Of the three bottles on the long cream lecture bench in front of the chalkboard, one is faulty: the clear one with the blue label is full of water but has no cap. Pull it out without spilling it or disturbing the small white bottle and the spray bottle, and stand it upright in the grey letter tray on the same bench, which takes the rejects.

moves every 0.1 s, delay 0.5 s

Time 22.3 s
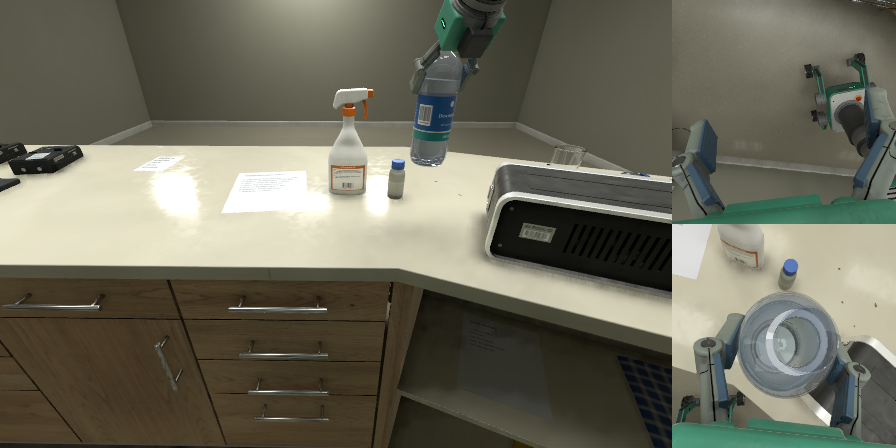C531 R544515395491579561599500515068e576461281 L379530318500600500593500536116e414469240 E479530

hold
hold
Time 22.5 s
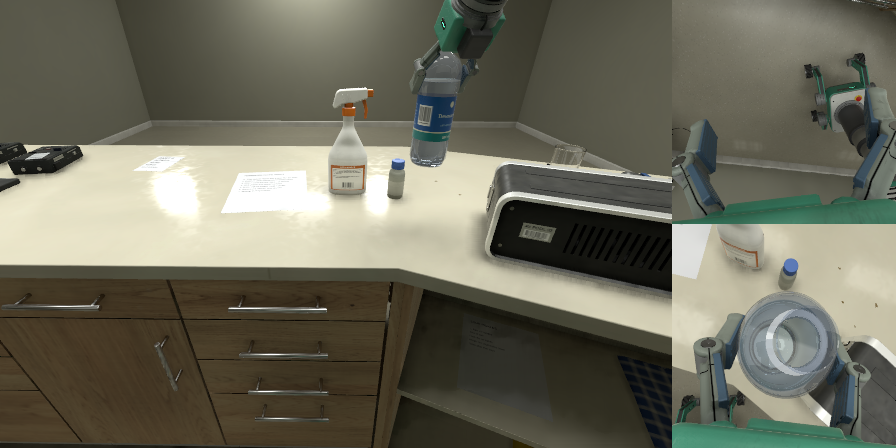C531 R544516395491579561599500515068e576461281 L379530318500600500593500536116e414469240 E479530

hold
hold
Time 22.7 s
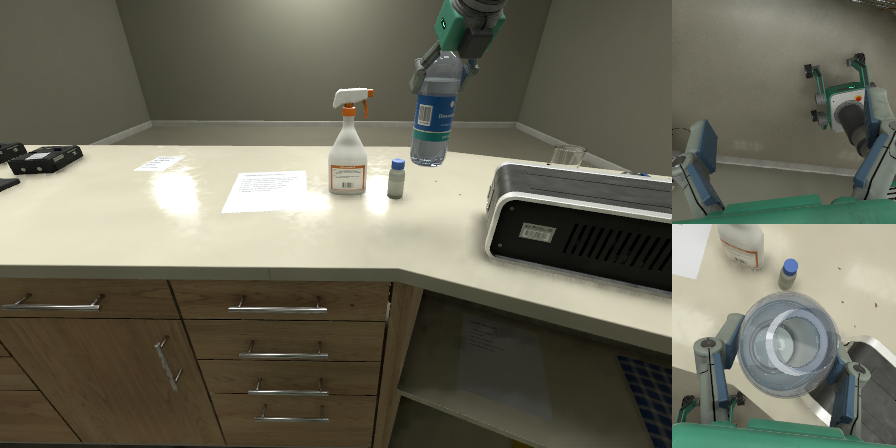C531 R544515395491579561599500515068e576461281 L379530318500600500593500536116e414469240 E479530

B501503502
B506510506
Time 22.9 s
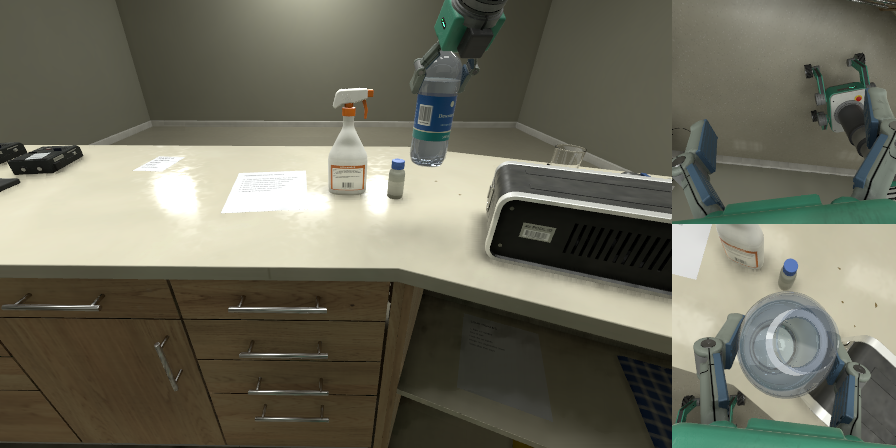C531 R544515395491579561599500515068e577461281 L379530318500600500593500536116e414469240 E479530

B512519512
B518529518
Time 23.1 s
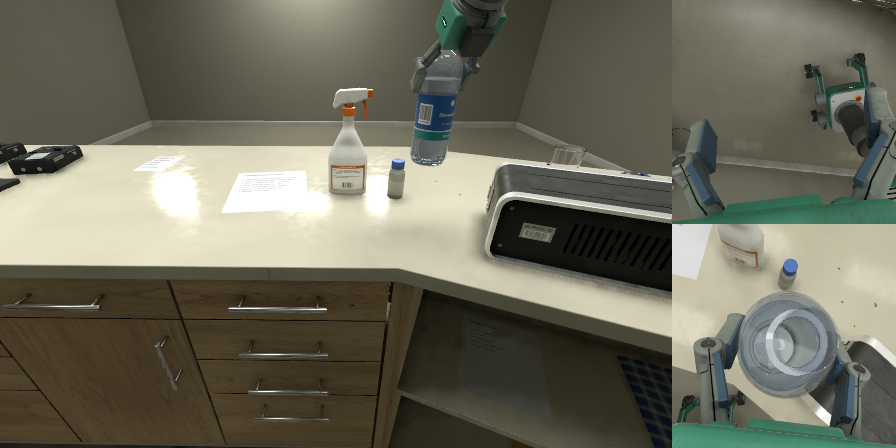C531 R544515395491579561599500515068e577461281 L379530318500600500593500536116e414469240 E479530

B523538524
B528545530
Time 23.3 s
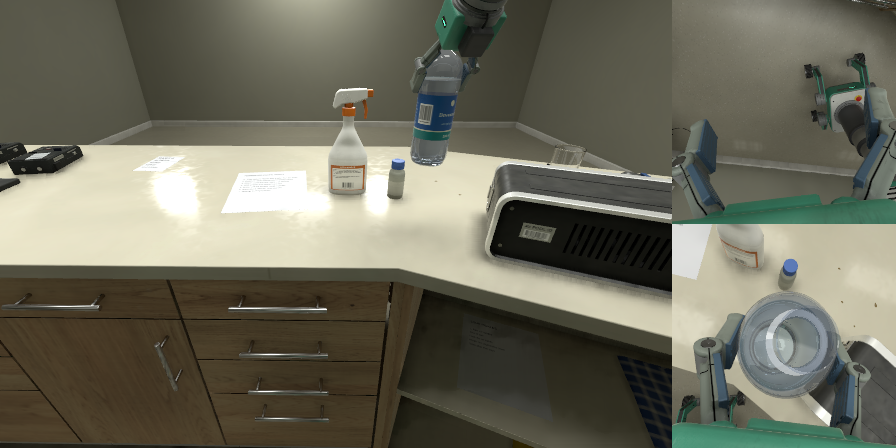C531 R544515395491579561599500515068e576461281 L379530318500600500593500536116e413469240 E479530

B532550534
B534554536
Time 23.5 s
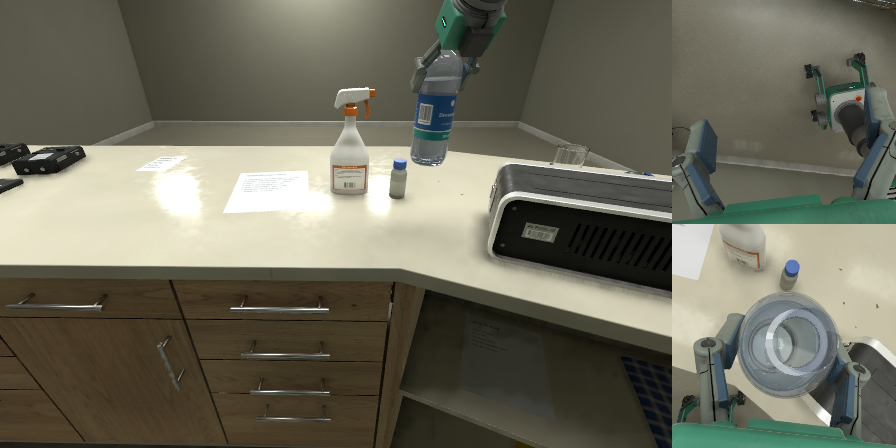C531 R544515395490579561599501515068e575461281 L379530318500600500593500536116e412469240 E479530

B535556537
B535557538
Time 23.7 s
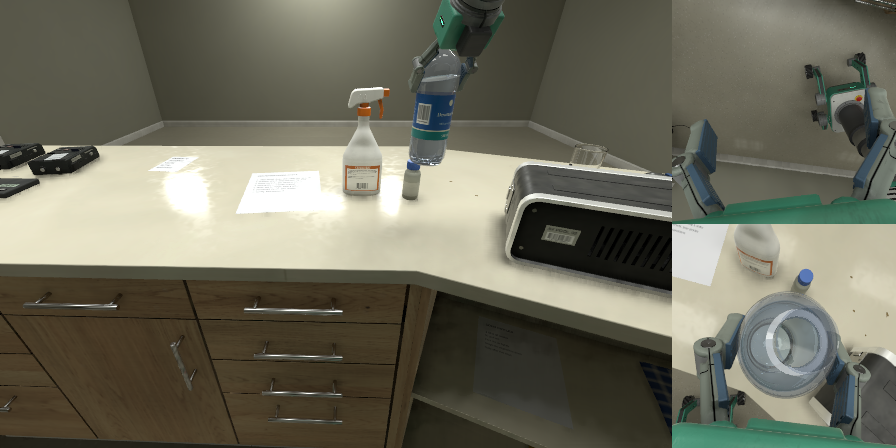C531 R543516394490579560599501515068e573460280 L378530318499600500593501536116e410469239 E479530

B534556537
B532553535
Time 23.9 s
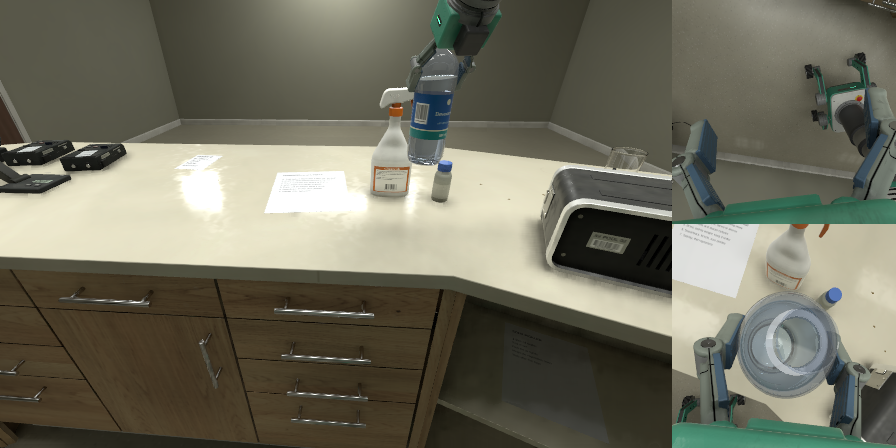C531 R542515394490579561599500515068e573460280 L377530317500600500593500536116e410469239 E479530

B529547532
B526540528
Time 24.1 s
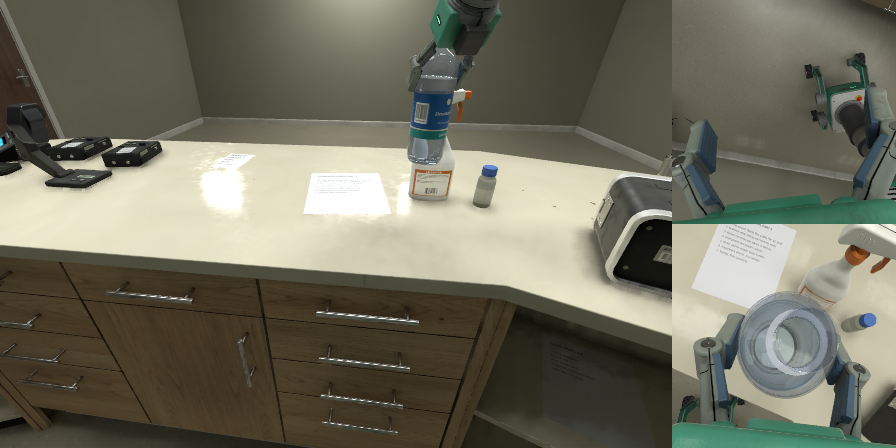C531 R542515394491579561599500515068e570460282 L377531317500600500593500536116e408469238 E479530

B521532522
B515524516
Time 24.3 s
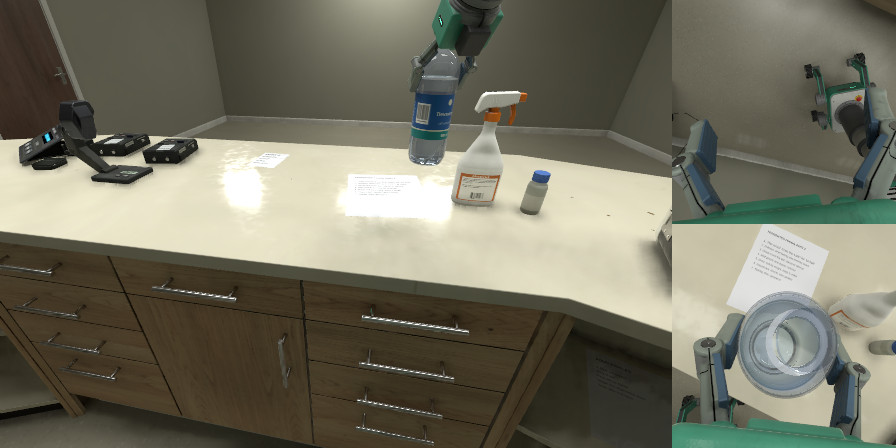C531 R543515394491579561599500515068e575460280 L378531317500600500593500536116e413469239 E479530

B508514509
B504506504
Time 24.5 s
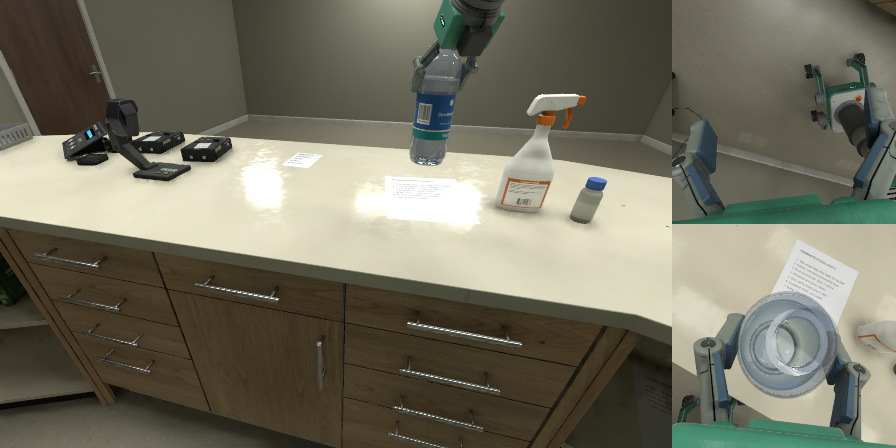C531 R543515394491579561599500515068e577460281 L379531318500600500593500536116e414469239 E479530

B507505505
B516511511
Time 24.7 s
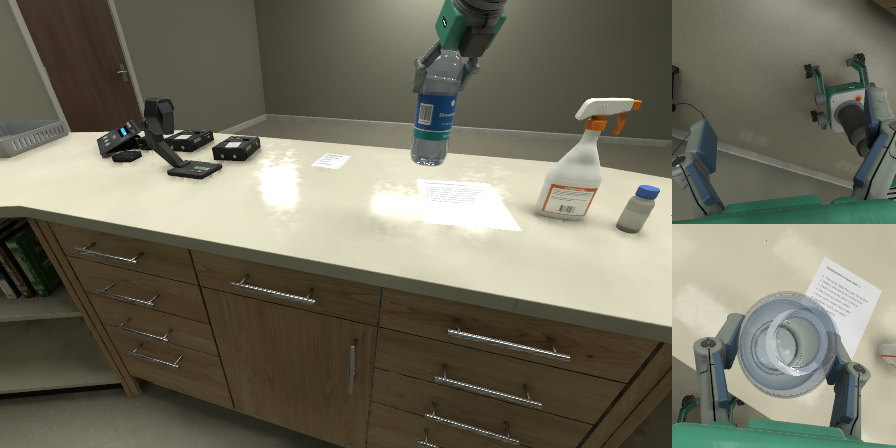C530 R544515394491579561599500515068e576461282 L379531318501600500593499536116e414469240 E479530

B525519517
B534527523
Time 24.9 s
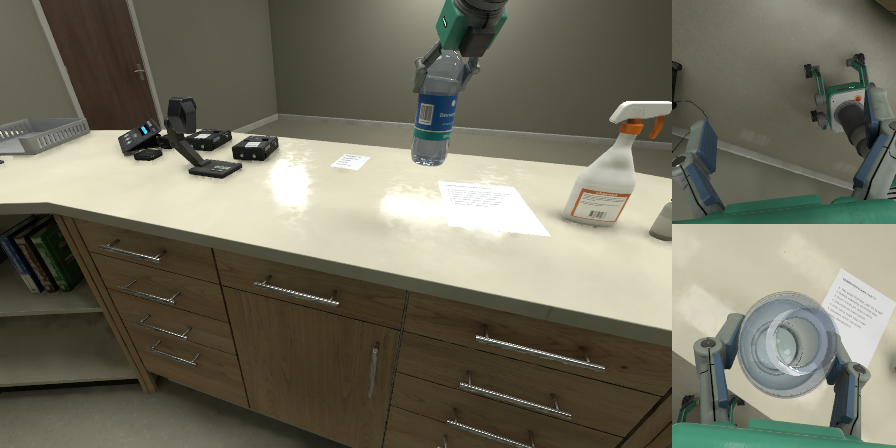C531 R544515395491579561599500515068e579461281 L380531318501600500593499536116e416469240 E479530

B541533528
B547536533
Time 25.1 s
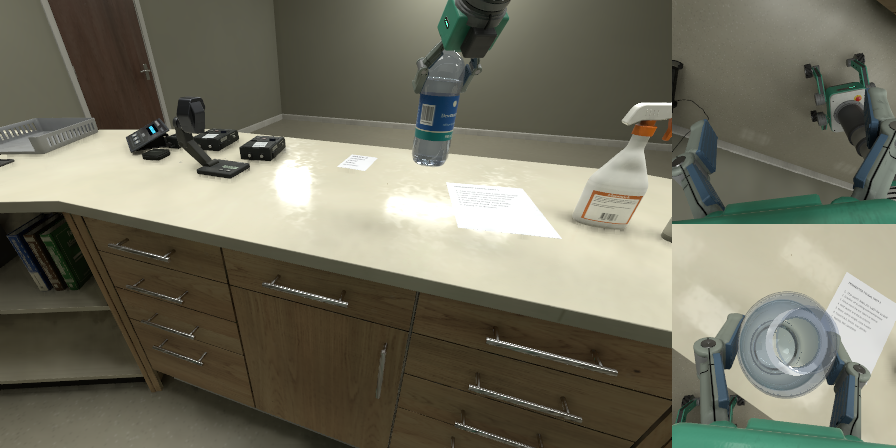C530 R545515395491579561599500515068e578461283 L380531318501600500593499536116e416469241 E479530

B550538536
R500497498 B553540537
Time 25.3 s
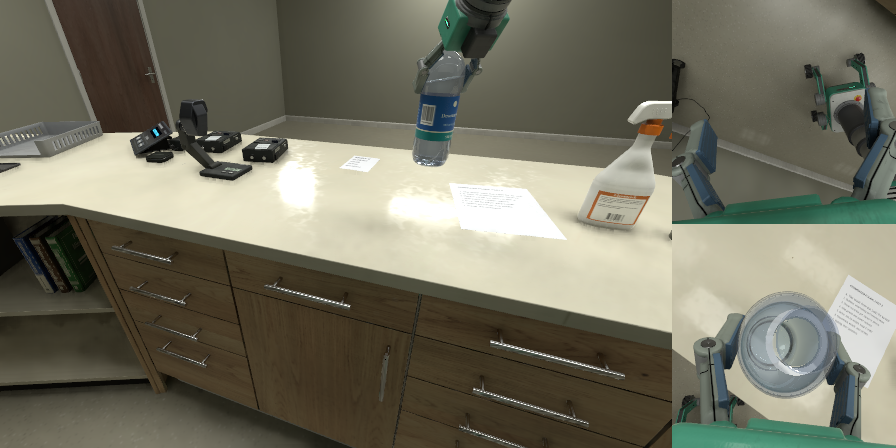C530 R544515395490579561599501515068e572461283 L379529318499600500593501536116e410469241 E479530

B553540537
B552539536
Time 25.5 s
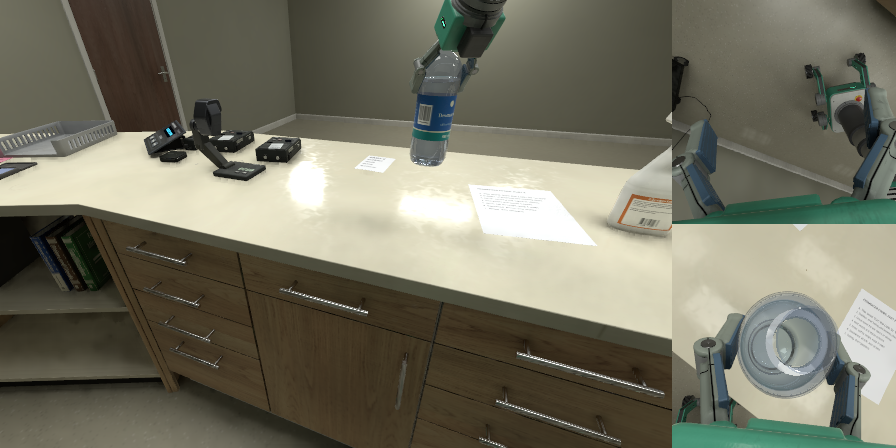C531 R543516394490579560599501515068e569460283 L378530318499600500593501536116e407469239 E479530

B549536535
B544533532
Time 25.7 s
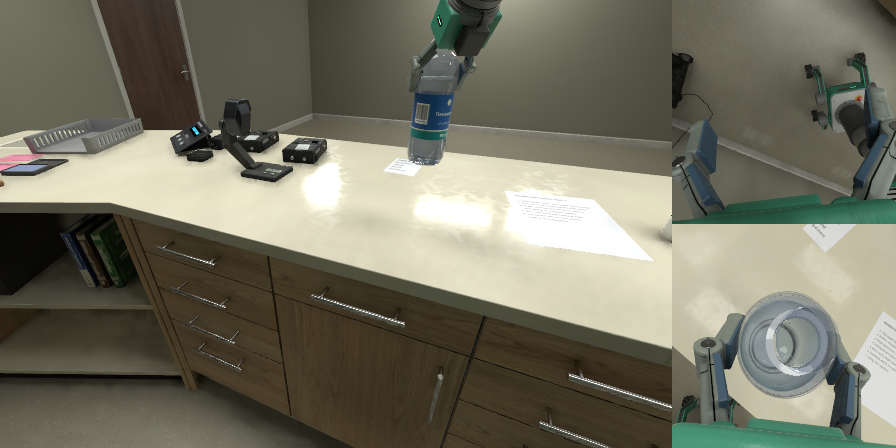C531 R542515394491579561599500515068e574460280 L377530317500600500593500536116e411469239 E479530

B538529527
B530523521
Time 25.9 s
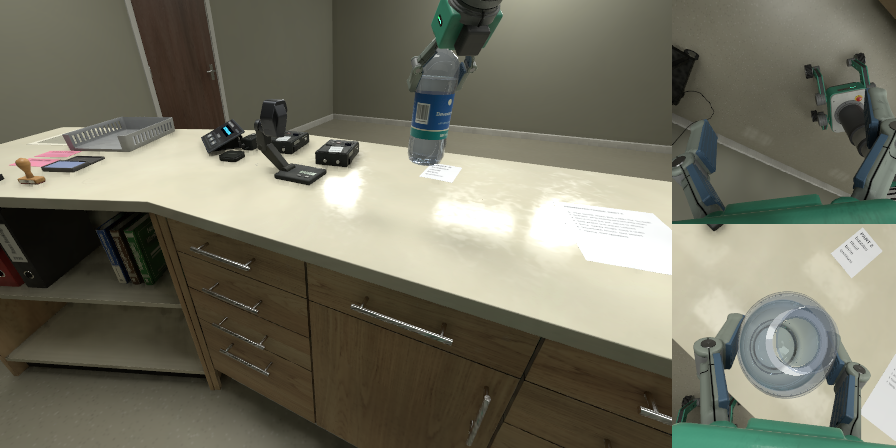C531 R543515394491579561599500515068e571460284 L378531318500600500593500536116e410469240 E479530

B522516515
B512509509
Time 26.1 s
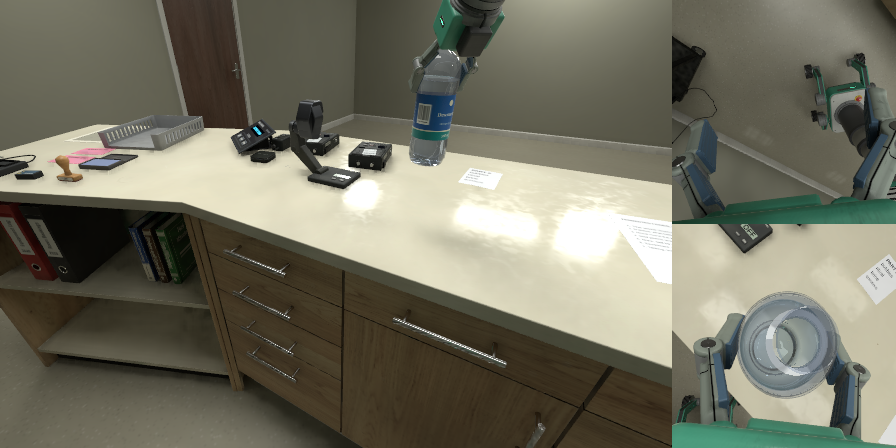C531 R543515394491579560599500515068e576461280 L379531318500600500593500536116e414469239 E479530

B506503504
B509502505
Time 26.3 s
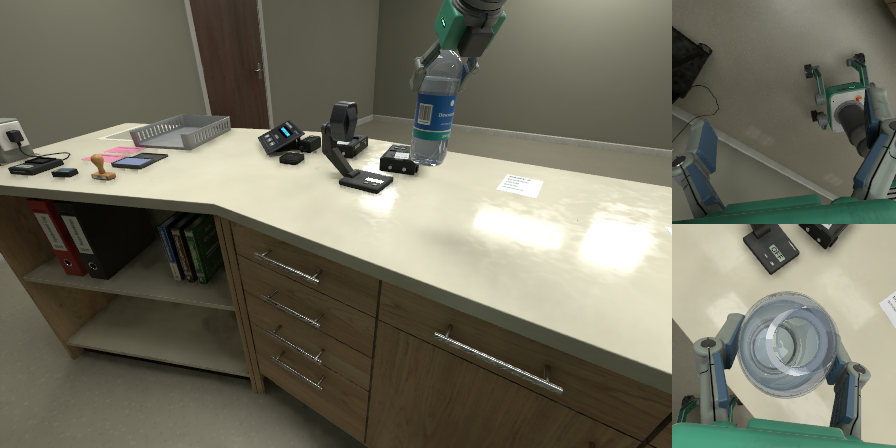C531 R544515394491579561599500515068e577460281 L379531318500600500593500536116e414469239 E479530

B519505511
B530510518
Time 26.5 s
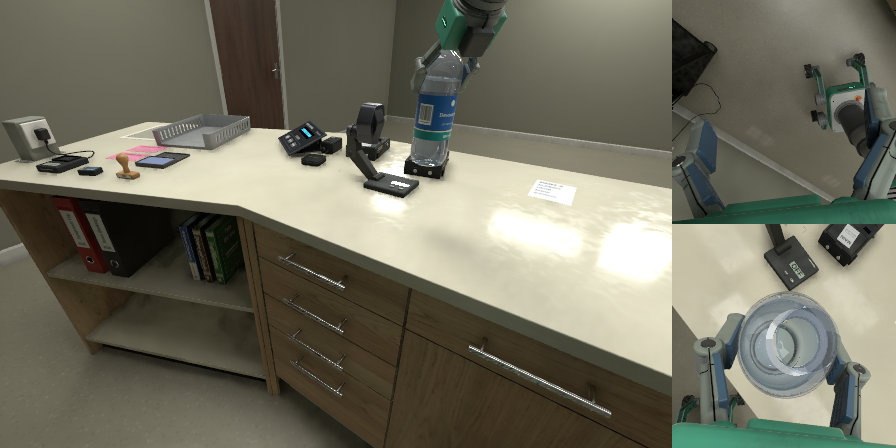C531 R544515394491579561599500515068e578460281 L379531318501600500593499536116e415469239 E479530

B541513523
B550516528
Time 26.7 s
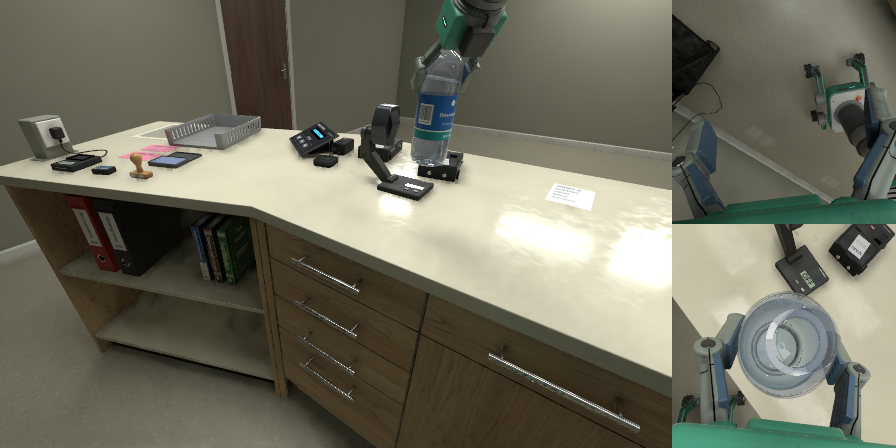C531 R544515394491579561599500515068e579461281 L380531318501600500593499536116e416469240 E479530

B556518533
B561519535
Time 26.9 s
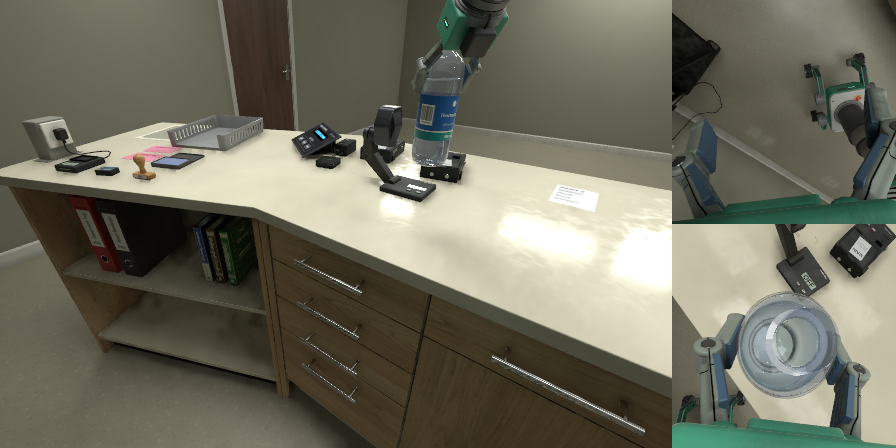C530 R545515395490579561599501515068e575461284 L380530318500600500593500536116e413469242 E479530

B564519537
B564519537
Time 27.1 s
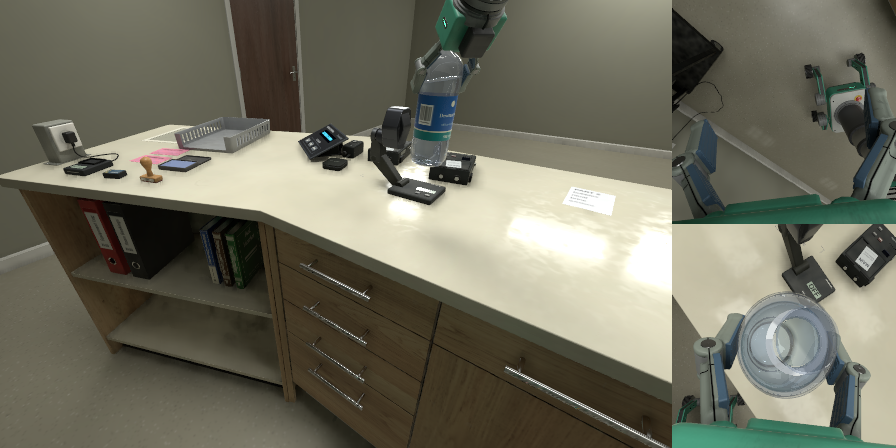C530 R544516395490579561599501515068e572461284 L379530318499600500593501536116e410469241 E479530

B562519536
B558518534
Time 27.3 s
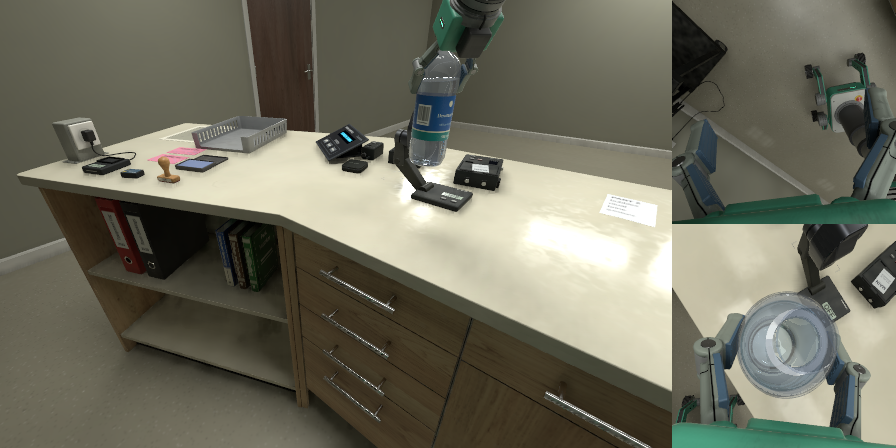C531 R543515395490579561599500515068e575461281 L378530318500600500593500536116e412469240 E479530

B553516531
B545514526
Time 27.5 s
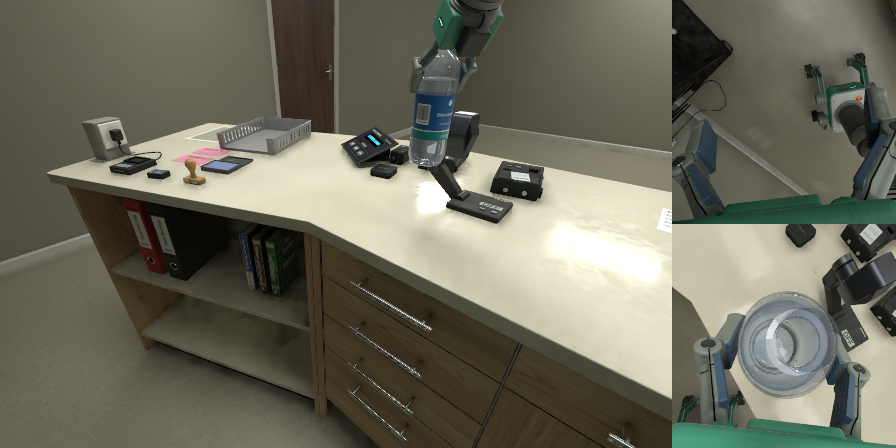C530 R543515394491579561599500515068e575461281 L378530318500600500593500536116e413469240 E479530

B536511521
B526507515
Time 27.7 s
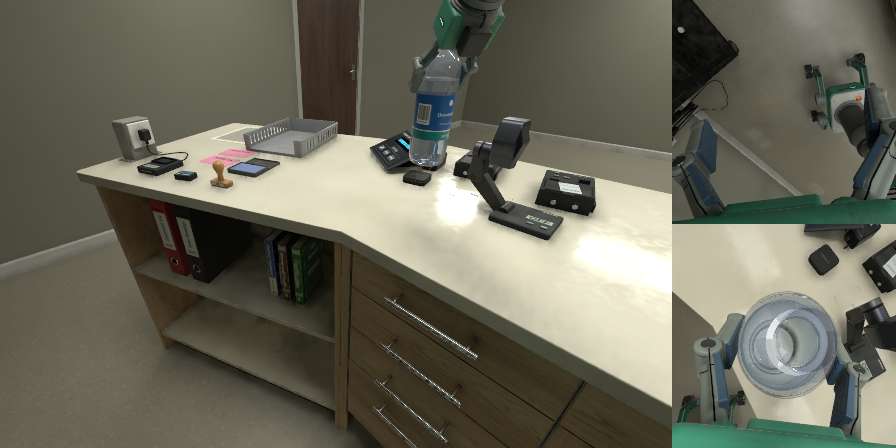C531 R543515394491579561599500515068e576461281 L379531318500600500593500536116e413469239 E479530

B514504509
B506501504
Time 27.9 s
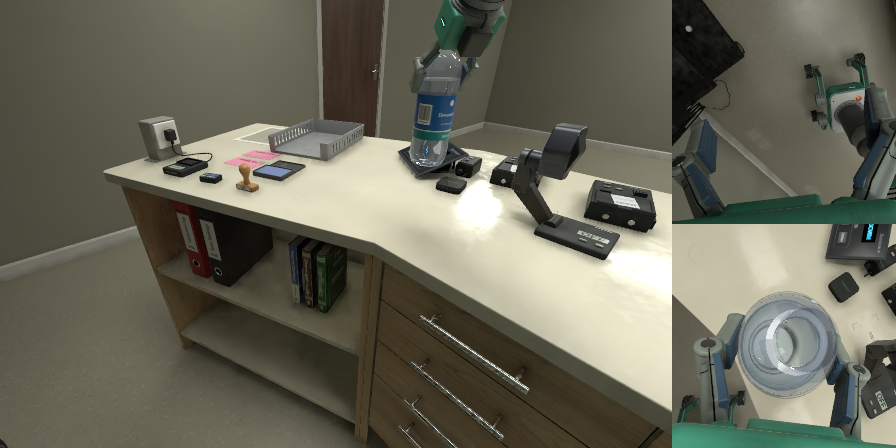C531 R544515394491579561599500515068e574460283 L379531318500600500593500536116e412469240 E479530

B509499505
B520498511
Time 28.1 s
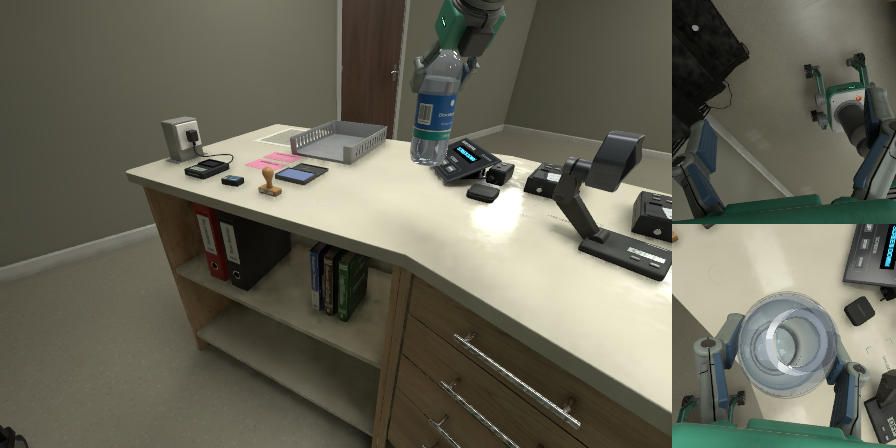C531 R544515394491579561599500515068e577460280 L379531318500600500593500536116e414469239 E479530

B532498517
B542498522
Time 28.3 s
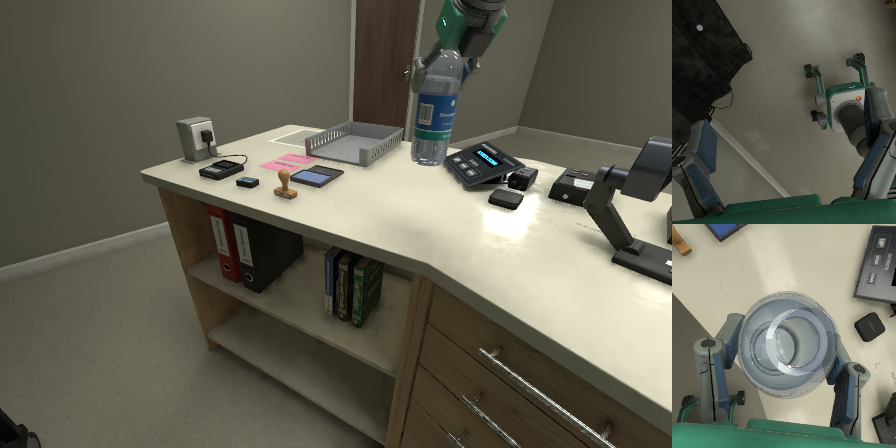C531 R544515394491579561599500515068e577460281 L379531318501600500593499536116e415468239 E479530

B551497527
B558497532
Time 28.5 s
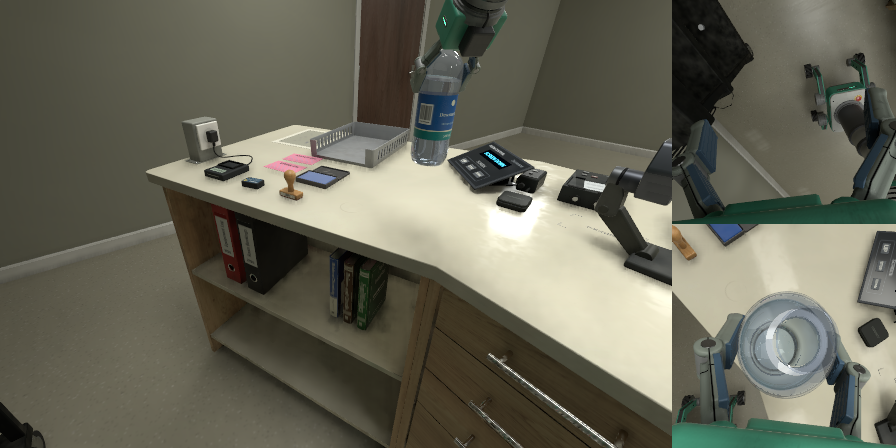C531 R544515394491579561599500515068e578460281 L379531318501600500593500536116e415469239 E479530

B563497535
B566497536
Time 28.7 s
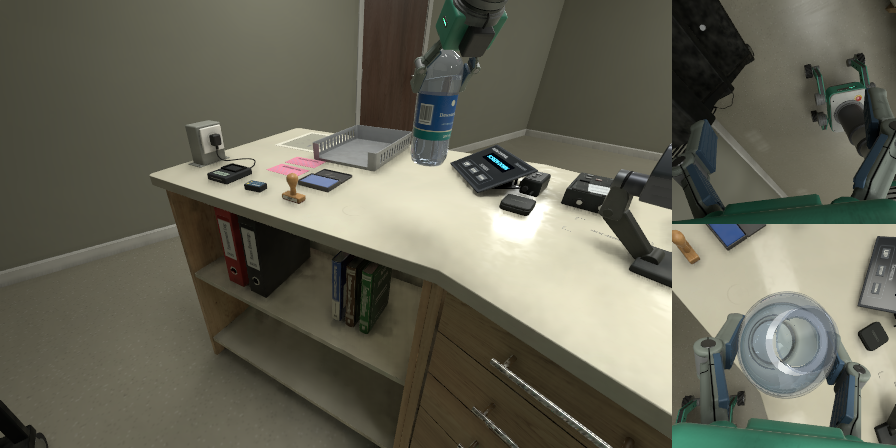C530 R544514395490578561599500515068e576461283 L379530318500600501593500536116e414469241 E479530

B568496536
B566496536
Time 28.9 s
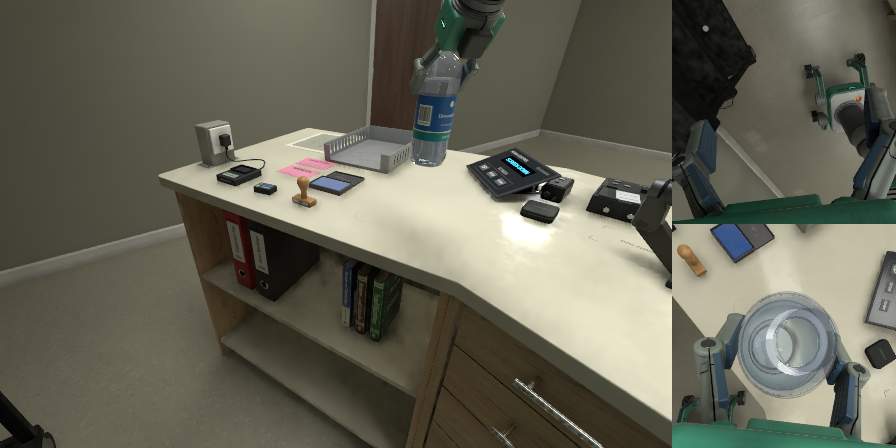C530 R544516395491579561599500515068e576461282 L379530318500600500593500536116e413469240 E479530

B562496534
B556497531
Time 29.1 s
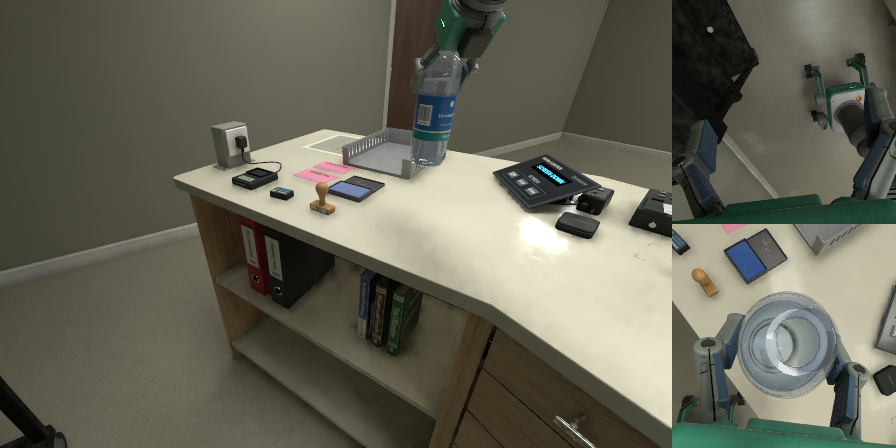C530 R544515395491579561599500515068e576461282 L379530318500600500593500536116e413469240 E479530

B549497527
B541498522
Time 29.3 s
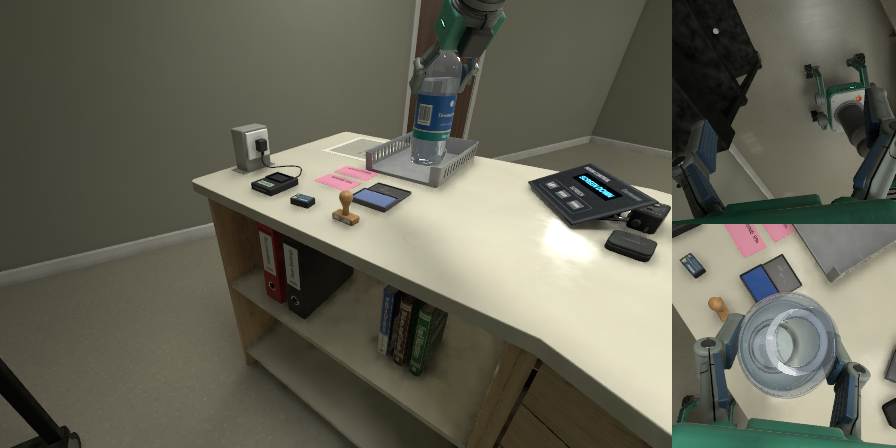C531 R544515395491579561599500515068e576461281 L379530318500600500593500536116e413469240 E479530

B530498516
B518499510
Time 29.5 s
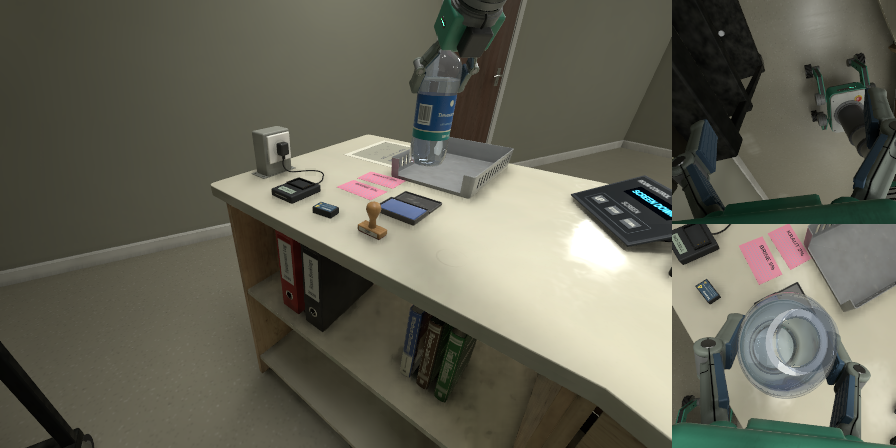C531 R544515395491579560599500515068e576461281 L379531318500600500593500536116e414469239 E479530

hold
hold
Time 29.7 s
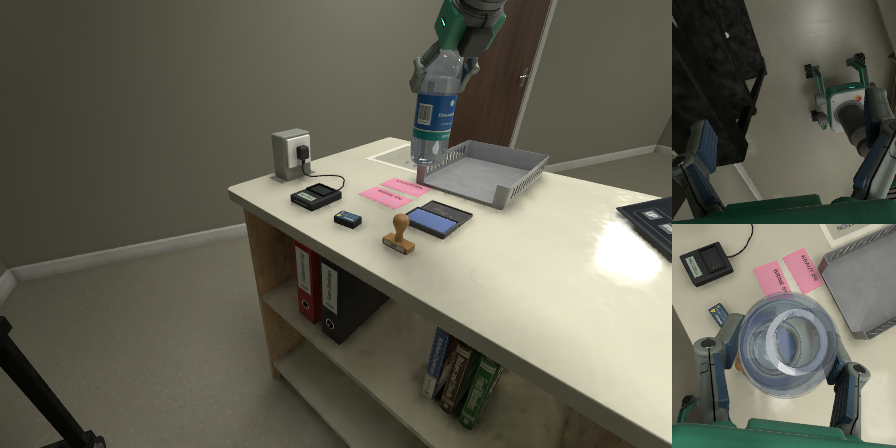C531 R544515394491579561599500515068e575460283 L379530318500600500593500536116e413469240 E479530

hold
hold
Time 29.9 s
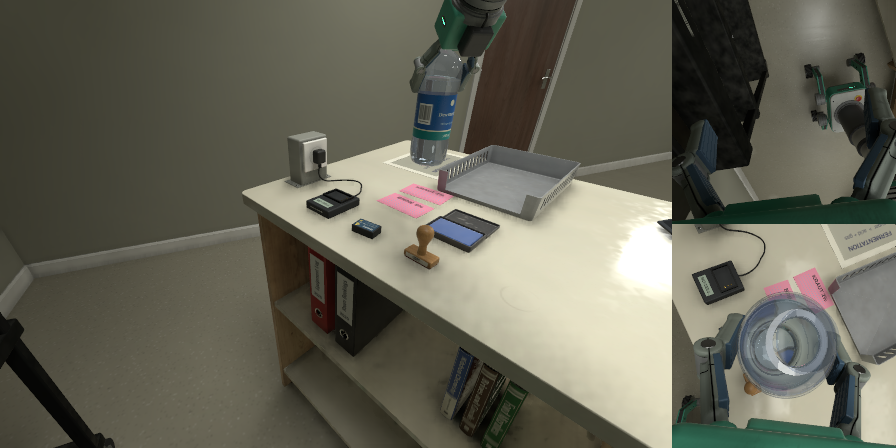C531 R544515394491579561599500515068e576460280 L379531318500600500593500536116e414469239 E479530

hold
hold
